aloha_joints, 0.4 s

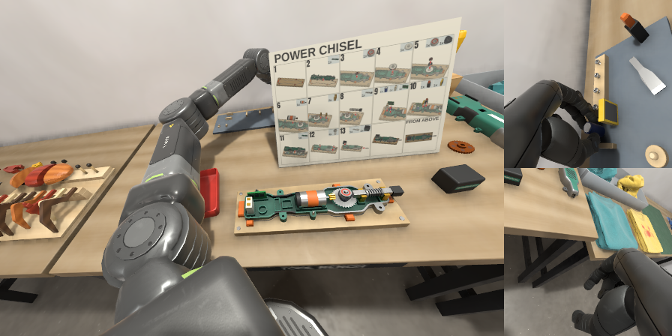R joints 109 68 -58 125 -94 97 -139, 432 -274 154, 2 -9 -100, 98 20 0, 18, tips 15 24 124, 15 70 125, 6 43 74, -10 41 66, -22 39 59. L joints 102 68 -78 62 87 -59 -22, 619 579 36, 9 19 -98, -98 18 -6, 12, tips 16 -36 122, 23 -64 124, 6 -63 123, -10 -40 64, -21 -39 57. Torso joints 158. Base. Head 54 39. Camera 143 70 377, 32 63 -71, 80 -58 -16
[1.775, 1.193, -1.362, 1.085, 1.513, -1.028, -0.375, 0.13, 0.016, -0.036, 0.122, 0.023, -0.064, 0.124, 0.006, -0.063, 0.123, -0.010, -0.040, 0.064, -0.021, -0.039, 0.057, 1.910, 1.191, -1.017, 2.184, -1.649, 1.694, -2.423, 0.18, 0.015, 0.024, 0.124, 0.015, 0.070, 0.125, 0.006, 0.043, 0.074, -0.010, 0.041, 0.066, -0.022, 0.039, 0.059, 0.158, 0.000, 0.000, 0.000, 0.949, 0.681]

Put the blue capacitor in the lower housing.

[1.774, 1.194, -1.364, 1.084, 1.512, -1.031, -0.377, 0.00, 0.016, -0.041, 0.121, 0.023, -0.060, 0.124, 0.006, -0.059, 0.123, -0.010, -0.040, 0.060, -0.020, -0.040, 0.054, 1.910, 1.190, -1.016, 2.184, -1.648, 1.695, -2.422, 0.18, 0.014, 0.024, 0.124, 0.015, 0.070, 0.125, 0.006, 0.044, 0.074, -0.010, 0.041, 0.065, -0.022, 0.039, 0.059, 0.158, 0.000, 0.000, 0.000, 0.949, 0.681]
